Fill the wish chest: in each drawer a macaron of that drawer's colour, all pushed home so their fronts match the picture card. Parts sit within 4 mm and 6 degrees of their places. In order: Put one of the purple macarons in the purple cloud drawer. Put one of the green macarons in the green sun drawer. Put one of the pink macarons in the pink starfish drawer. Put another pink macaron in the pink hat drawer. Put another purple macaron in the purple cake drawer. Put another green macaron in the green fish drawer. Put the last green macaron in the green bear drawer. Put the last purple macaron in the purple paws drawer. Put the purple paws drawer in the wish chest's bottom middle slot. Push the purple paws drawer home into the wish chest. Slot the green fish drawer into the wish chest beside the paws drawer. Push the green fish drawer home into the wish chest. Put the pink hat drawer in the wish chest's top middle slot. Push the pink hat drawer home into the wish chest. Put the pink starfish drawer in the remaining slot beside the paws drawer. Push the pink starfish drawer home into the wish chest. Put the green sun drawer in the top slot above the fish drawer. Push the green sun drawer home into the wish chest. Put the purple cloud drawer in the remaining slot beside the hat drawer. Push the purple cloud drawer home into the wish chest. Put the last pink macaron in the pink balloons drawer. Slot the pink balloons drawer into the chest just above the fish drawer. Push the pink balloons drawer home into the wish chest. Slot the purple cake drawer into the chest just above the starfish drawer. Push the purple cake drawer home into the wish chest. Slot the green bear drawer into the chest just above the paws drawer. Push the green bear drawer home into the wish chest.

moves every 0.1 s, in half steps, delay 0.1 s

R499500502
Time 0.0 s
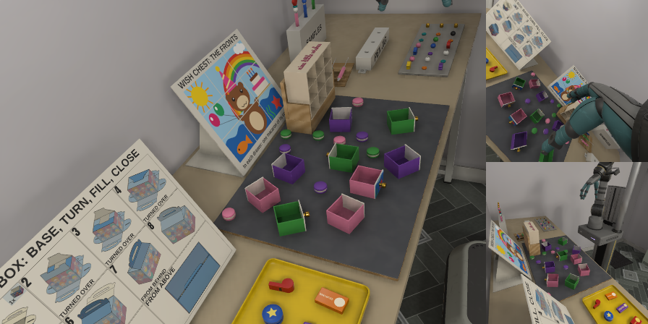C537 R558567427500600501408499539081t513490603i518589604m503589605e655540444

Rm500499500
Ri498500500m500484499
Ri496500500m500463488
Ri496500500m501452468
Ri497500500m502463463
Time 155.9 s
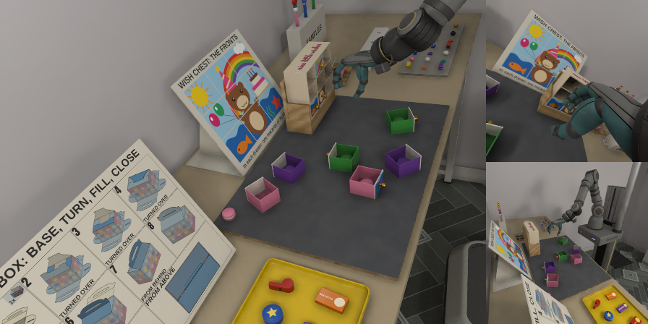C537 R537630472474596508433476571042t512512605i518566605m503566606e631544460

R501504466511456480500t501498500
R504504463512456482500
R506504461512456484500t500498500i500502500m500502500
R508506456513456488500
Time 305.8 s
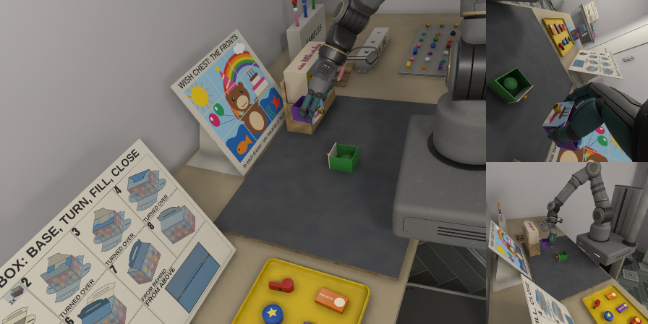C537 R519634465472594519442499418048t512507604i518567605m503567605e586536442

R607506571499484498500e515510515
R593506588499488498500e504518528
R581506602499492498500e493524541
R572506608499494498500e484528548
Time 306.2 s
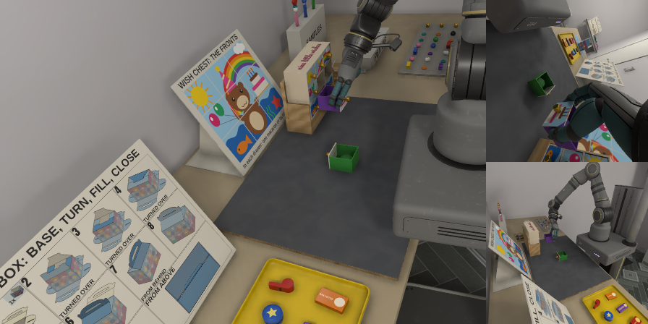C537 R536635478470594515450499413048t512507604i518567605m503567605e589538445

R566506610e484532552
R564506609501496498500e480538554
R558506604e479540552
R550506596e477542550
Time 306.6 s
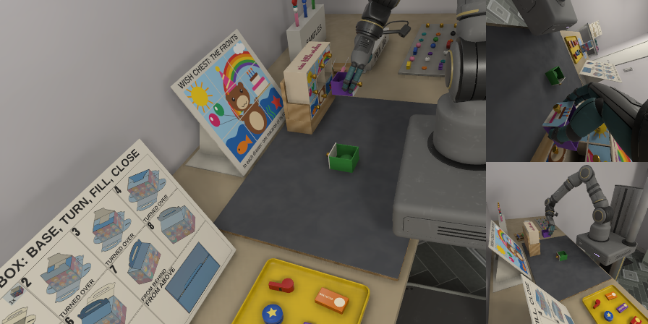C537 R545636493470594514452498412048t512507604i518567605m503567605e588542451

R530506585e474540547
R510506572e470540542
R489504557e466534535
R475502544
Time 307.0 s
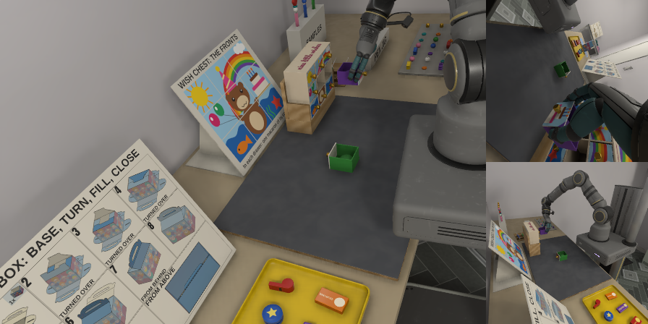C537 R550637506470594514453499412048t512507604i518567605m503567605e584548458

R471500531
R475500522500500500500
R483500513
hold
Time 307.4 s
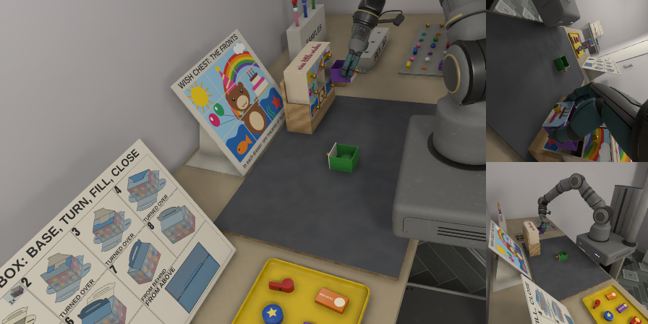C537 R546637511471595514453499412048t512507604i518567605m503567605e580552462

hold
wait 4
R498500501
R496500501502500501500
R494502502503500503500
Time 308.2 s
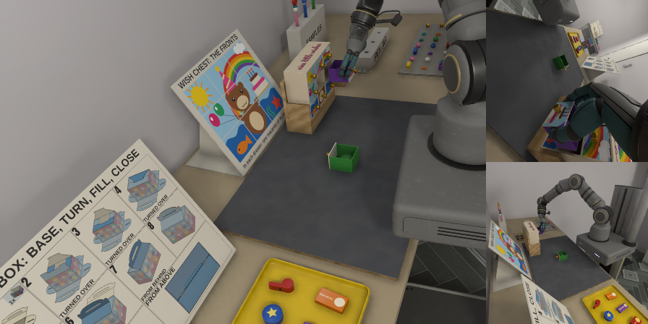C537 R545637511470594515453499412048t512507604i518567605m503567605e579553462

R492502502
R492502502501498504500
R492500502501500504500
R494500502
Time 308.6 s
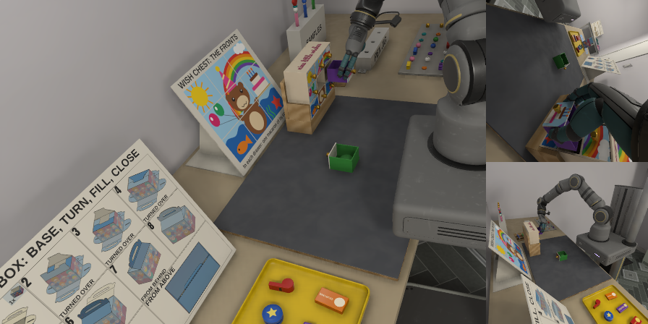C537 R544637512469594516453499412048t512507604i518567605m503567605e579553462

R496500501501500502500
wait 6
R498500499
hold
hold
hold
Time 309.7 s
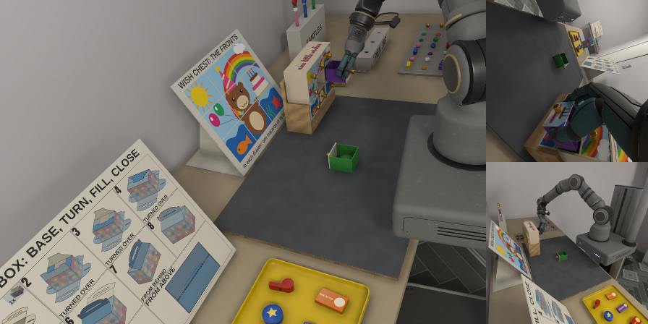C537 R544638512468593516453499412048t512507604i518567605m503567605e579553463

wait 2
R498498501
hold
R499496502500502500500
R497498503
R493498504
R489500505
R487500506t499510500i501494500
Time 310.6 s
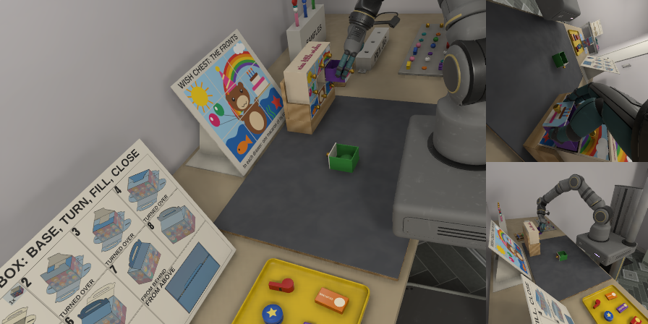C537 R543637512468593516453499412048t512507604i518567605m503567605e579553463

R486498508
R486498508
R486498508
R485498506
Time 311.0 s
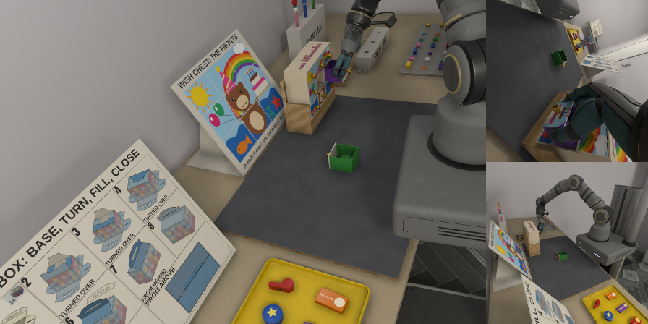C537 R541637513468593516453499412048t511506604i519566606m503567605e578554463

R485498506
R485500506t501511500
R487500506
R487500506
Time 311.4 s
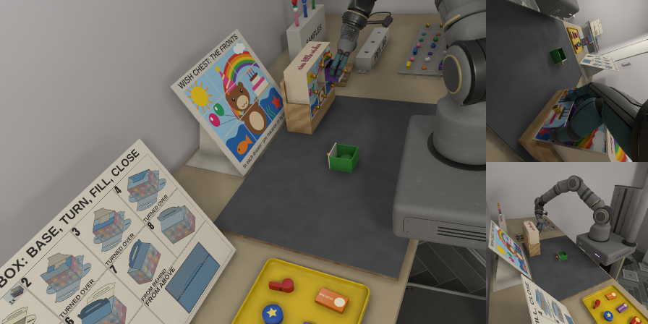C537 R539637514468593516453499412048t511506605i519566606m503567605e577555464

R487498506
R488500508
R490500507
Rt502510500i499495499
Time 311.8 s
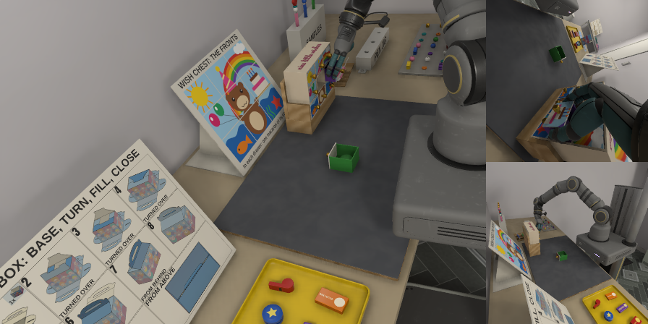C537 R537637515468593516453499412048t512506605i519566606m503567605e577556465

hold
hold
R498498501
hold
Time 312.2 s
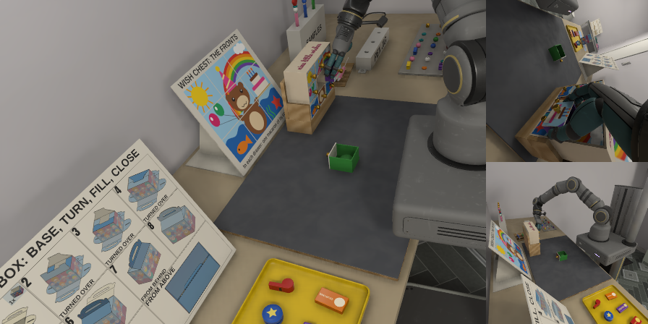C537 R537637516468593516453499412048t513507605i518567605m503567605e576557465

hold
Rt500505500i500497500m500498500
R501500502t499500500i500499500m500499500
R501500504t500499500i500501500m500501500
R503502503t500498500i500502500m500502500
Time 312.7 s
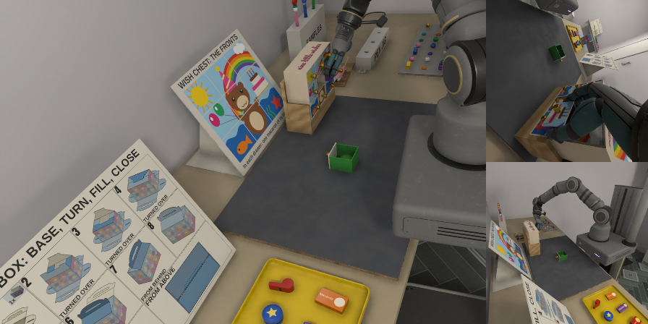C537 R536637516468593516453499412049t513505605i518567606m503567605e576557465

Rt500498500i500503500m500503500
R504502501t500497500i500503500m500503500
R506500498503496503500i500503500m500503500
R509502495504494505500t501500500
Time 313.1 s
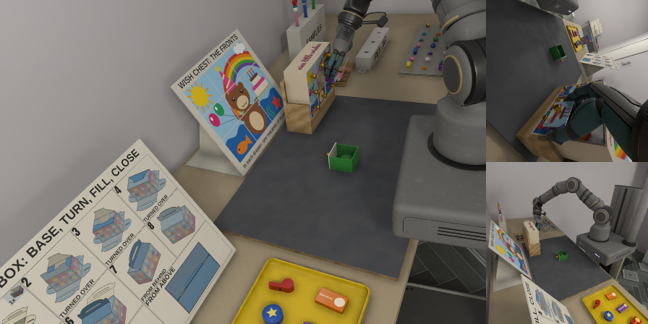C537 R537638516468593516453499412056t513503605i518571606m503571605e576557465

R510502493505490509500t500501500i500503500m500503500
R512504492505490509500i500504500m500503500
R514502492505490511500i500503500
R516502491505490511500
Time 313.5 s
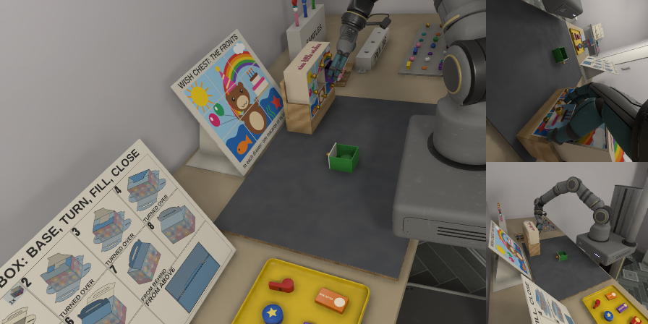C537 R539638516463591517457499410058t513503605i518574606m503574605e578557465

R516502491505488511500
R514502492505488509500
R515502494505488509500
R514502492505488509500
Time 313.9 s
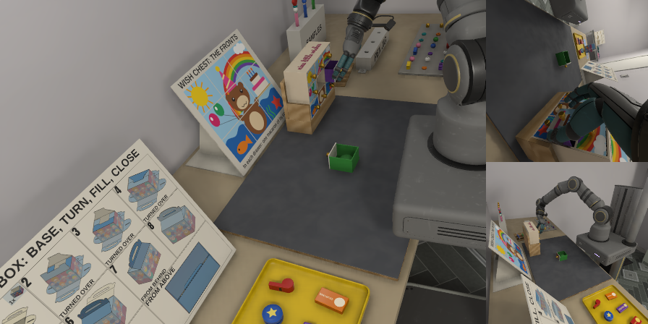C537 R541638514457589517462499407059t513504605i518575606m503575605e580556465

R514502492505490509500
R512502492505490509500
hold
R504502499501496504500
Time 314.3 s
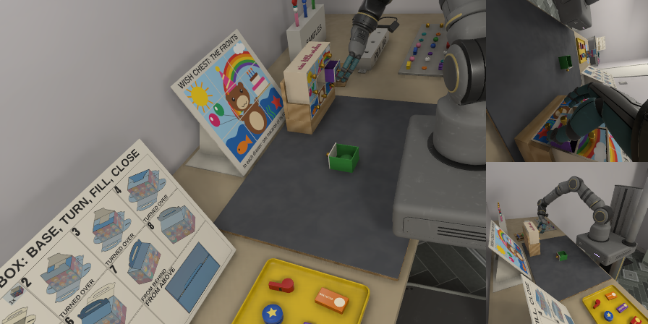C537 R543638513452586516468500405059t513504605i518575606m503575605e581556465

hold
R500500500t500501500i500498500m500497500
Rt500507500i500493500m500492500
Rt500510500i500489500m500488500
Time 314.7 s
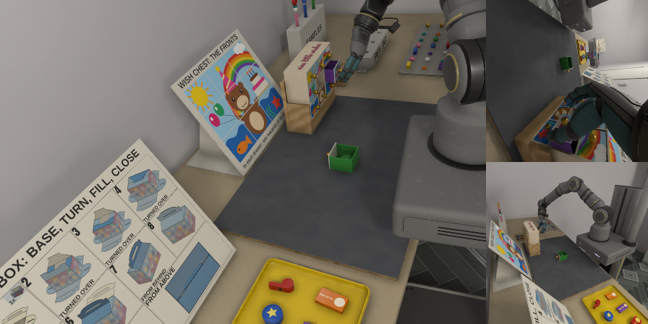C537 R543639513451585516469500405057t513504605i518574606m503573605e582557465

Rt500510500i500489500m500488500
Rt499509500i500489500
Rt499509500i500494500m500494500
Rt500500499i500498500m500499500
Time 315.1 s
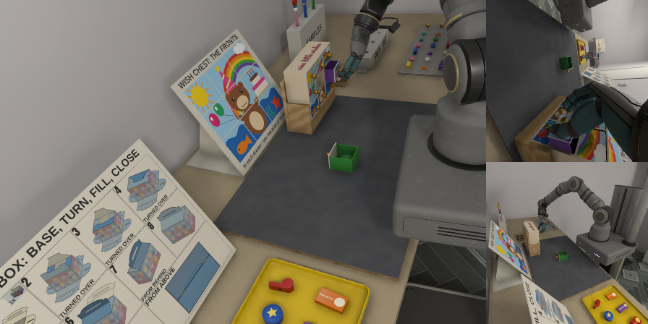C537 R543639513451585516469500405033t513515605i518561606m503561605e582556465

Rt500504499i500495499m500496499
Ri500498500m500499500
Ri500498500
Rt500506499i500497499m500498499
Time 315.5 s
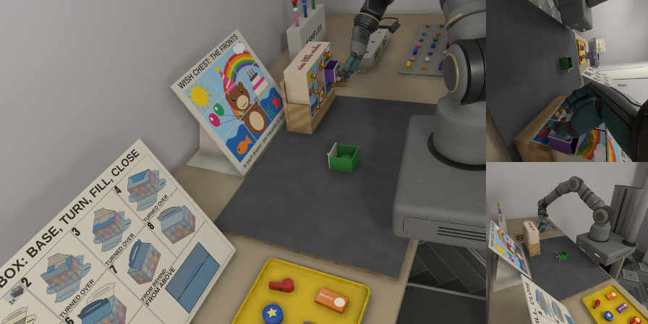C537 R543639513451585516469500405026t513519604i518557605m503558605e582556465

Rt501509498i499494498m501497499
Rt500499500i499500500m501500500
Rt500498501i500503501m500501501
hold
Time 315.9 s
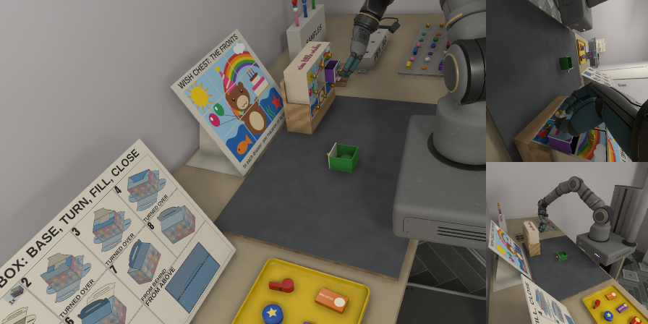C537 R543639513451585516469500405021t513523604i517556605m504557605e582556465

R498500501
R495500504
R491500505
R487500506
R485500506
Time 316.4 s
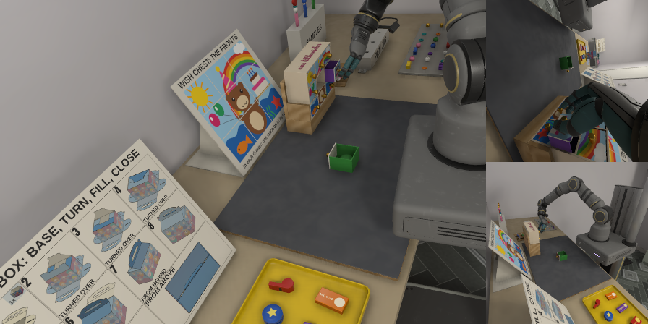C537 R543639513451585516469500405023t513521604i518557605m503557605e582557465

R486500508
R486498508
R486498508
R486498508
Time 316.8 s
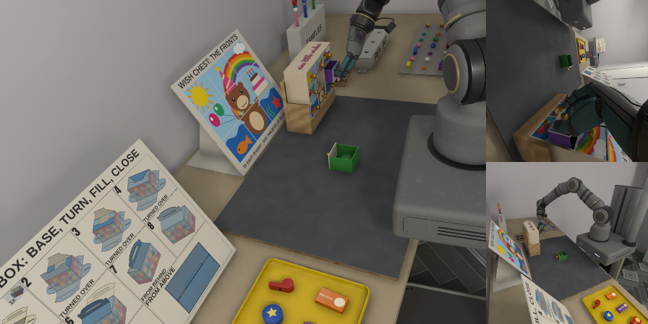C537 R541639515451585516469500405023t513521604i518557605m503557605e581558466

R486500508
R486500508
R486498508
R486498508
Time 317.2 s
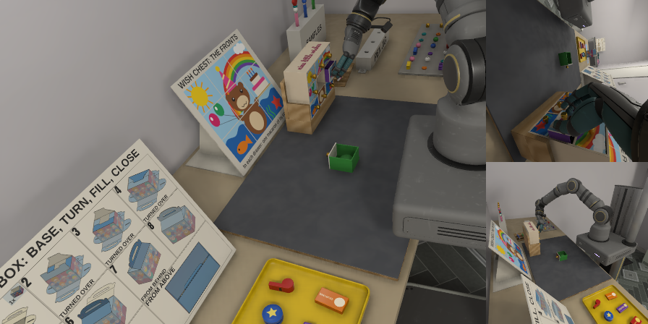C537 R539639516451585516469500405023t513521604i518557605m503557605e580559467

R486498508
R486498508
R489500505
R491500505
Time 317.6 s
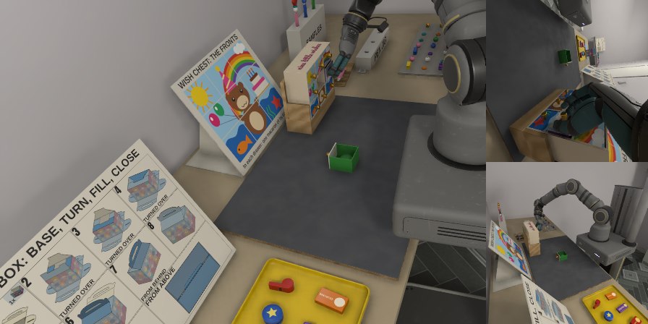C537 R537638517451586516469499405023t513521604i518557605m503557605e579560468

hold
R494500502
R494500502
R494500502
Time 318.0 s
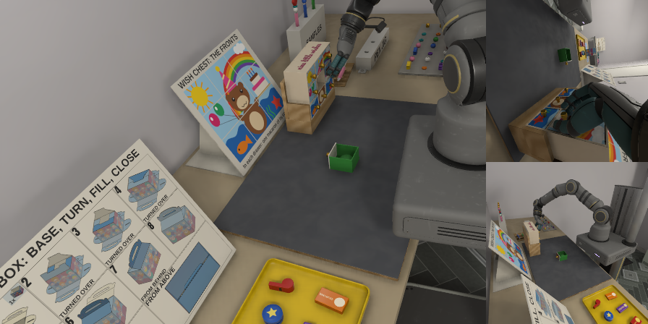C537 R536638518451585516469500405023t513521604i518557605m503557605e578561468

R495500504
R495500504m500501500
R498500501
hold
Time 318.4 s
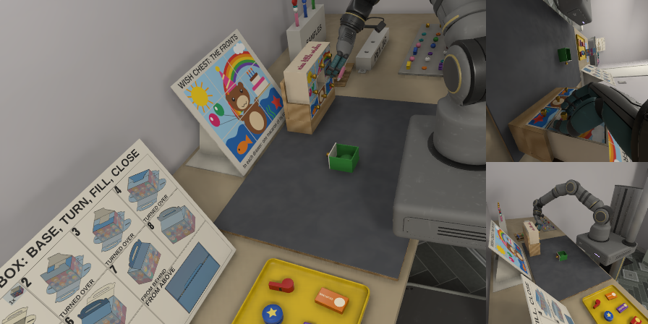C537 R536638518451586516469499405023t513521604i518557605m504557605e578561468

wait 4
R512498492
R525496485499500498500
R536494465498502494500
R533492447495506491500t500499500i500501500m500501500
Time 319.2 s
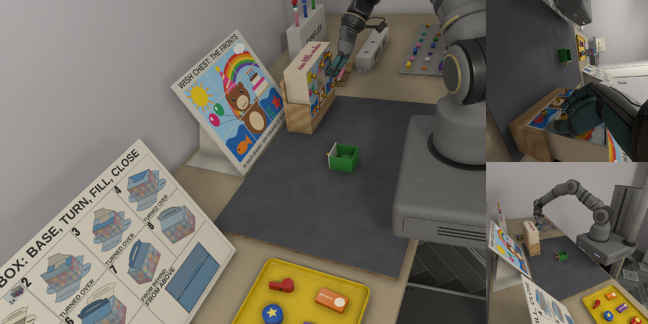C537 R537638517451586516469500405024t513521604i518557605m503558605e579560467

R508490419494514487500
R476490394491522484500t500498500i500502500m500501500
R453492376491528482500m500501500
R442492367491532482500t500498500i500502500m500502500
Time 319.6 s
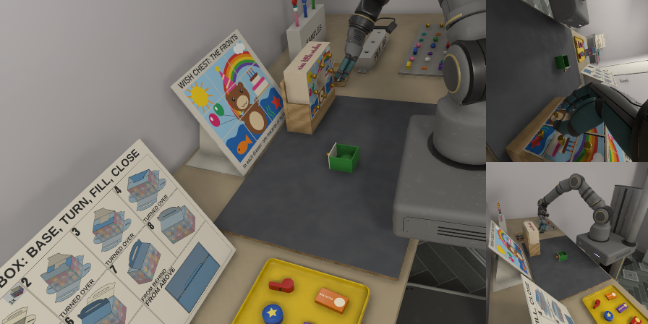C537 R540637507456588517463499407026t513520604i518558605m503559605e579551461

R438494368489536482500
R437494374489540482500t500497500i500502500m500502500e488440412
R433492388487544483500i500502500m500502500
R430490406487546483500i500502500m500502500
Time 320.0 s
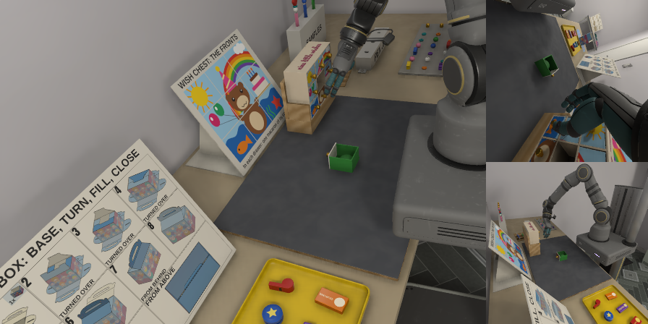C537 R531636487468593519446499416029t513519604i518560605m503561605e576539447

R422490422485546485500t500497500i500503500m500503500
R414492437484548486500
R407494451484548488500t500495500i500504500m500504500
R406494460485548490500t500498500i500502500m500502500
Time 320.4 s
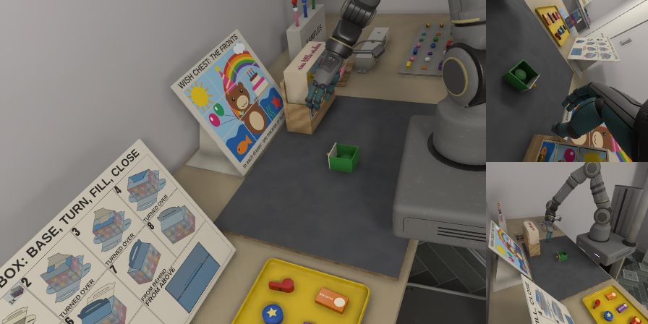C537 R520635474481596519427500431035t513516604i518563605m503564605e573534437

R408494468488550493500t500495500i500504500m500504500
R415496472488550495500t500498500i500502500m500502500
R429498476491550496500t500495500i500505500m500504500
R445500480493550498500t500498500i500502500m500502500
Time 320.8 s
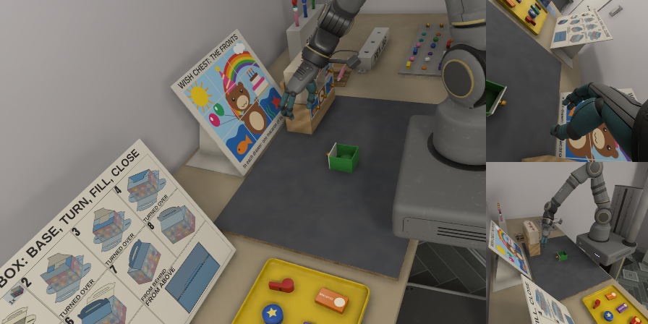C537 R506635468491598515412500453043t512511604i518567605m503567605e570534434

R462500482496550499500t500496500i500504500m500504500
R476498482500552500500t500498500i500502500m500502500
R487500483502552501500t500496500i500504500m500504500
R491500484506552500500t500498500i500502500m500502500
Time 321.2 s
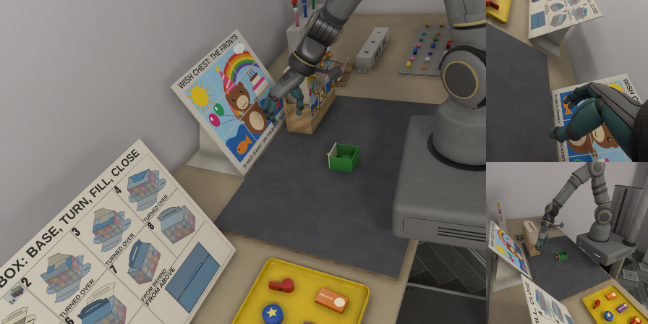C537 R499635464496599514402500478050t512508604i518571606m503571605e568533431

R493500483507550502500t500496500i500503500m500504500
R494500485508548500500t501498500m500502500
R496502487508540498500t501496500i500503500m500503500
R499504490508532498500e489496468
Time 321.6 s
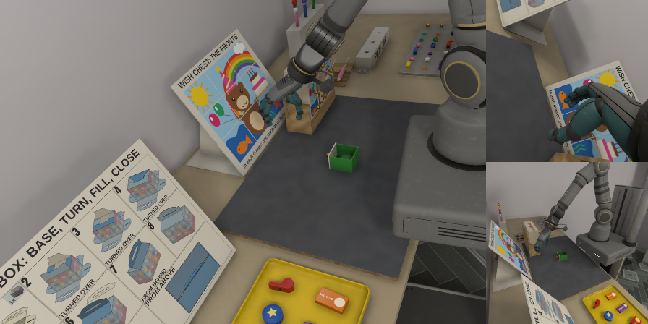C537 R498635462500598518400499508057t513505604i518574606m503574605e569531425

R499504490506526498500t500498500e481498462
R500504492506522498500e475498455
R498500494506522498500t500499500i500502500m500502500
R498502494506522498500
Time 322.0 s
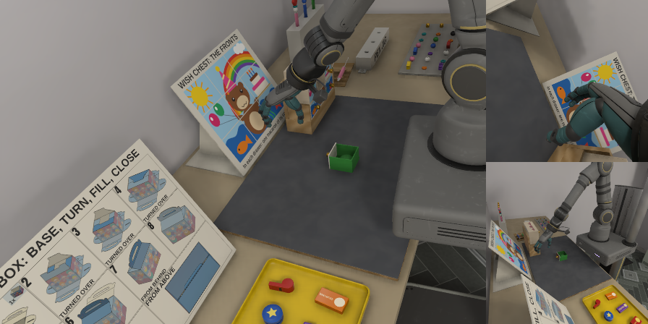C537 R498635460504598520402500521061t513503604i518576606m503576605e567531421

R498500494506524498500t500499500
R498502494506524498500
R497498497508526498500t500499500i500501500m500501500
R497500497510532497500t500499500
